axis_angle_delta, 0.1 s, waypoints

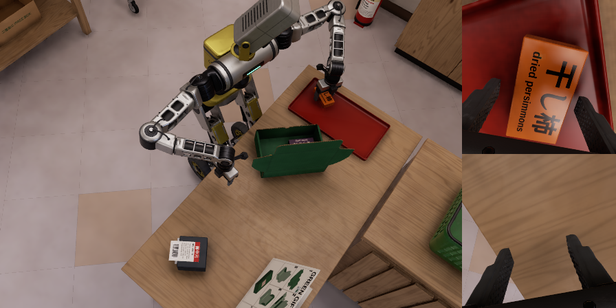R 336 -335 872, 0 0 -100, 100 0 0, 60. L 301 330 832, 0 0 -100, 32 95 0, 84. Base. Camera 817 -807 2448, -31 32 -90, 65 76 5

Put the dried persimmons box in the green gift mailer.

right position: 0.0 0.0 0.1; rotation: 0.87 -0.36 0.33 0.5
left position: -0.1 0.1 -1.4; rotation: -0.35 -0.89 0.28 0.1
base: 0.0 0.0 0.0
